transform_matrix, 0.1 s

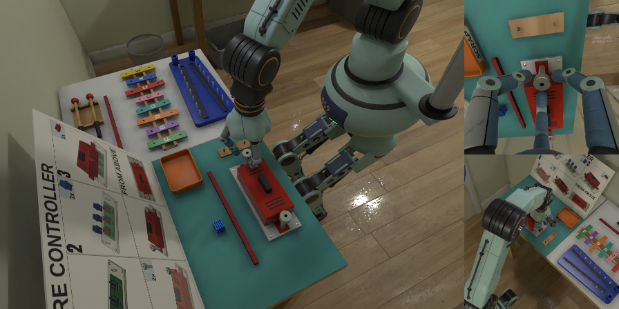R 412 180 872, 0 0 -100, -85 52 0, 35, tips 0 -25 146, 22 13 147, -22 13 146. Camera 573 555 1420, -19 -56 -81, -94 33 -1
matrix: -0.522 -0.853 0.002 0.412 -0.853 0.522 0.002 0.180 -0.003 0.000 -1.000 0.872; gripper: 0.035; thumb: 0.000 -0.025 0.146; index: 0.022 0.013 0.147; middle: -0.022 0.013 0.146

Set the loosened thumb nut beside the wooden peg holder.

matrix: -0.848 -0.530 0.003 0.411 -0.530 0.848 0.001 0.180 -0.003 0.000 -1.000 0.872; thumb: 0.000 -0.025 0.147; middle: -0.023 0.013 0.146
